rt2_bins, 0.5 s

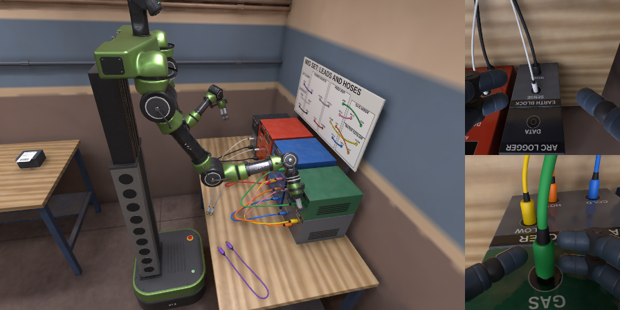R 647 -335 213, 18 0 -98, 0 100 0, 24, tips 0 -21 129, 12 20 131, -12 20 130. L 480 493 292, 34 -7 -94, 20 98 0, 60, tips 0 39 137, 12 -38 138, -12 -38 138. Base. Camera 144 -1079 1061, 20 80 -56, 98 -21 4

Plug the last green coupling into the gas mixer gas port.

0 128 128 128 128 128 128 231 128 134 129 128 126 128 128 124 129 128 128 128 128 128 128 134 128 128 128 128 128 128 128 128 128 128 128 128
